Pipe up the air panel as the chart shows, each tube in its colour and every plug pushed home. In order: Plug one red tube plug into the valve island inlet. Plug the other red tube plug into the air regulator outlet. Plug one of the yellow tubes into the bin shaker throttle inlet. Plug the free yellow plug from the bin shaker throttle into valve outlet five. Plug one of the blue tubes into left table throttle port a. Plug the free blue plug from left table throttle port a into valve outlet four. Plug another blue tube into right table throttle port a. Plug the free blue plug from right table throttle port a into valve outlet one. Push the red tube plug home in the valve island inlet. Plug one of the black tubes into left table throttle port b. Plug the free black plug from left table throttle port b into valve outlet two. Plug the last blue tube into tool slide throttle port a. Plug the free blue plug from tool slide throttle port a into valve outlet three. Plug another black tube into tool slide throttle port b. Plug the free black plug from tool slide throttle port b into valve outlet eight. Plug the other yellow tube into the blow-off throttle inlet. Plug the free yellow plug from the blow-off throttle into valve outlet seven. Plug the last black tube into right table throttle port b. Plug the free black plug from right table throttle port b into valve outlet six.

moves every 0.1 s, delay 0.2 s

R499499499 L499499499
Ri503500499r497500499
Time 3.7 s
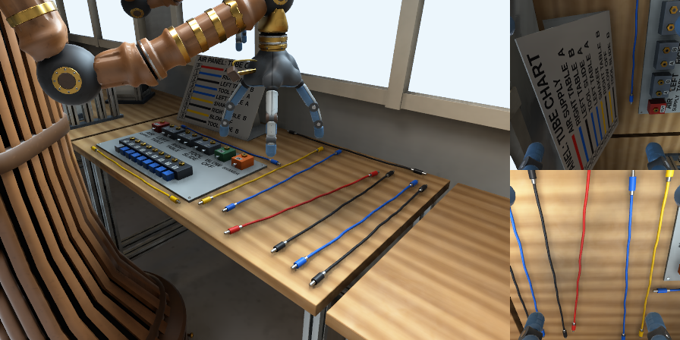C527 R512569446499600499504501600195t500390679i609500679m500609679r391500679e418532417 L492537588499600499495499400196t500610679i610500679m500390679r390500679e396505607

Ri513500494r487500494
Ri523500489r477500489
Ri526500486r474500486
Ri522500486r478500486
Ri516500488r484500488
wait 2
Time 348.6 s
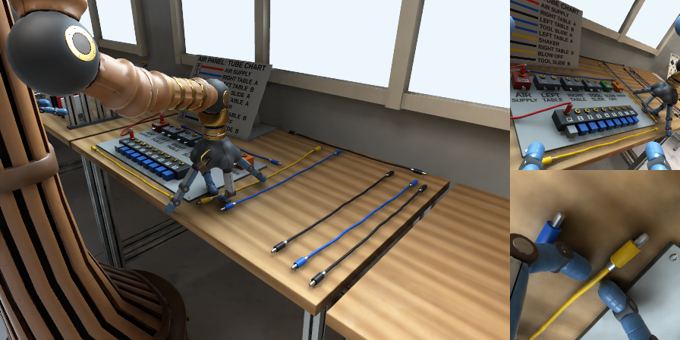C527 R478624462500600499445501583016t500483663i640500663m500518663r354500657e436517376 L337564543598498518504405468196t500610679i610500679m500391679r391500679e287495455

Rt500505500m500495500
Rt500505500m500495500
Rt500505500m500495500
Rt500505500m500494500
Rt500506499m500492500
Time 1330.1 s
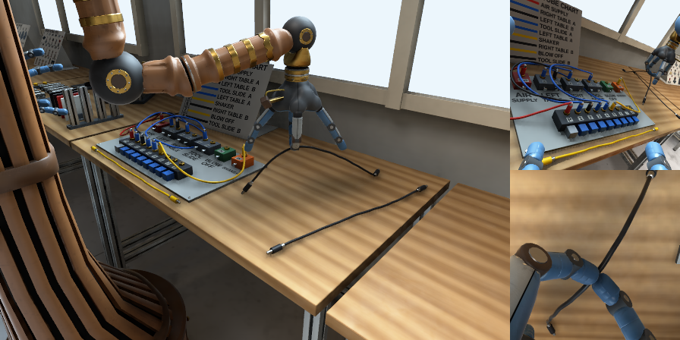C527 R528591472500600499501501600000t500491665i621500674m500509666r371500671e433537436 L337564543598498518504405468196t500610679i610500679m500391679r391500679e287495455

R481504500
R479503501
R479502501
R482501500
R488500499
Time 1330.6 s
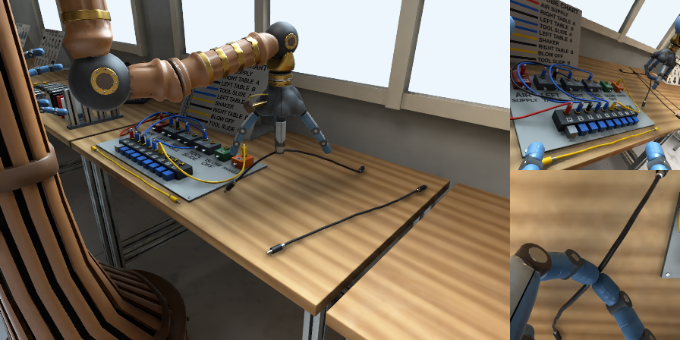C527 R518593472500600499501501600000t500491665i621500674m500509666r371500671e431535419 L337564543598498518504405468196t500610679i610500679m500391679r391500679e287495455

R494500500
hold
hold
hold
hold
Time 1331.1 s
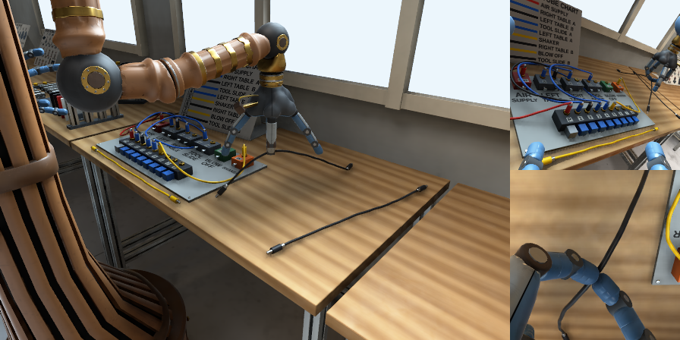C527 R513594472500600499501501600000t500491665i621500674m500509666r371500671e429534412 L337564543598498518504405468196t500610679i610500679m500391679r391500679e287495455

hold
hold
hold
hold
hold
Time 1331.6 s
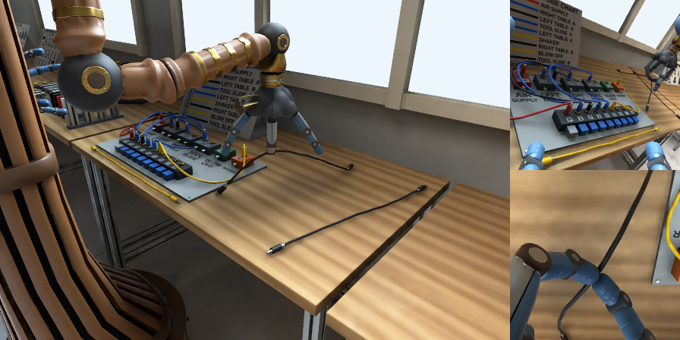C527 R513594472500600499501501600000t500491665i621500674m500509666r371500671e429534412 L337564543598498518504405468196t500610679i610500679m500391679r391500679e287495455

hold
hold
hold
hold
hold
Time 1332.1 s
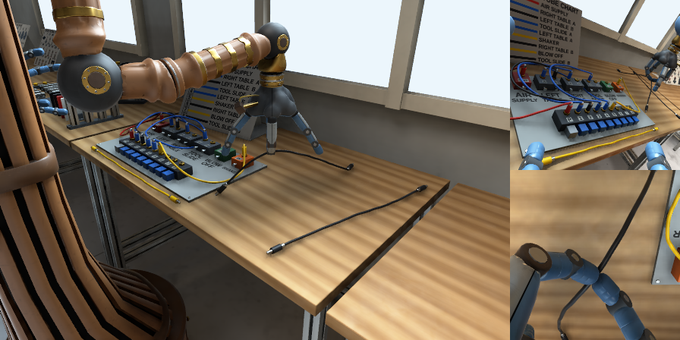C527 R513594472500600499501501600000t500491665i621500674m500509666r371500671e429534412 L337564543598498518504405468196t500610679i610500679m500391679r391500679e287495455

hold
hold
hold
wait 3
R504489502500502500500
R509477503500505500500
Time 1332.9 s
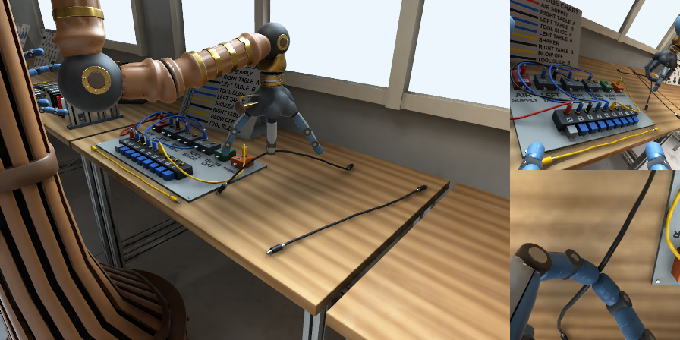C527 R513594472500600499501501600000t500491665i621500674m500509666r371500671e429534412 L337564543598498518504405468196t500610679i610500679m500391679r391500679e287495455

R513467503500508500500
R515463502500509500500
R513468501499510500500
R509477501499511500500
R504486501499513500500
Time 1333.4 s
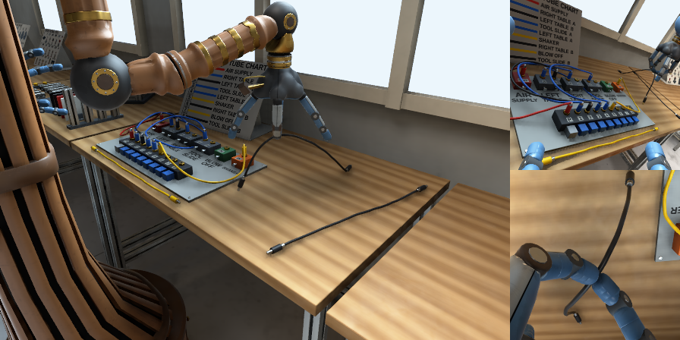C527 R519581473500600500511500599000t500491665i621500674m500509666r371500671e431536423 L337564543598498518504405468196t500610679i610500679m500391679r391500679e287495455

R501492500499515500500
R500494500500516500500
R500495500500515500500
R500496500500512500500e502500499
R500498500500509500500
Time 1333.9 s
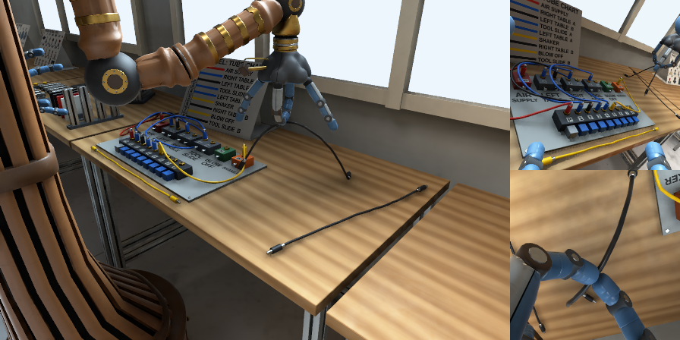C527 R521573473500600500536500593000t500491665i621500674m500509666r371500671e432537433 L337564543598498518504405468196t500610679i610500679m500391679r391500679e287495455

R499499500500508500500e506499487
R500498500500509500500e510498480
R500496500500511500500e512497479
R500496500500514500500e511496481
R500496500500516500500e509497485
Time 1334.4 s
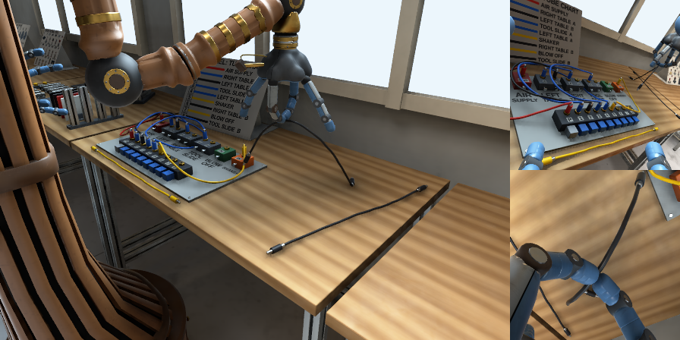C527 R521572473499600500554501584000t500491665i621500674m500509666r371500671e434536429 L337564543598498518504405468196t500610679i610500679m500391679r391500679e287495455

R500497500500516500500e506498489
R500498500501516500500e504498492
R500498500501516500500e503498494
R500498501500516500500e503499495
R500499501500515500500e502499496
